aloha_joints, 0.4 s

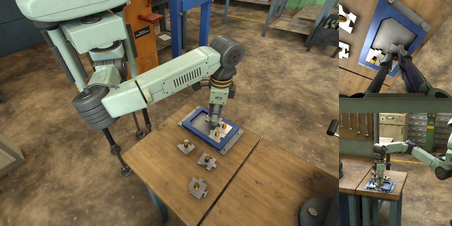R joints 31 103 -76 104 -74 100 -143, 661 183 56, 0 0 -100, -63 78 0, 12. Torso joints 581. Base. Camera 924 -182 523, -58 38 -72, 60 80 -7
[0.543, 1.792, -1.321, 1.815, -1.291, 1.751, -2.495, 0.10, 0.581, 0.000, 0.000, 0.000]

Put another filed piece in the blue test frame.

[0.543, 1.791, -1.322, 1.818, -1.292, 1.750, -2.492, 0.05, 0.581, 0.000, 0.000, 0.000]
